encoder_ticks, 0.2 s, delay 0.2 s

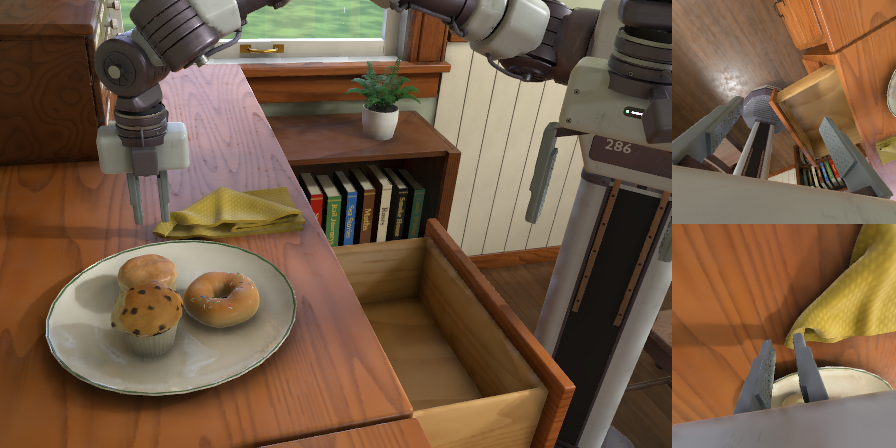R joints -57 136 5 56 -45 51 61, 515 -602 924, -1 0 -100, -70 71 1, 24. L joints 133 -9 -116 69 -77 51 163, 514 -47 1107, 0 0 -100, 0 -100 0, 104. Torso joints 663. Camera 1045 -46 1369, -77 -39 -51, -48 87 6
1399,3601,2107,2688,1534,2626,2747,24,3563,1951,726,2828,1171,2630,3902,104,663

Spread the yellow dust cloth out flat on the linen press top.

1594,3551,2145,2901,1382,2499,2919,24,3564,1951,728,2830,1170,2629,3903,104,663
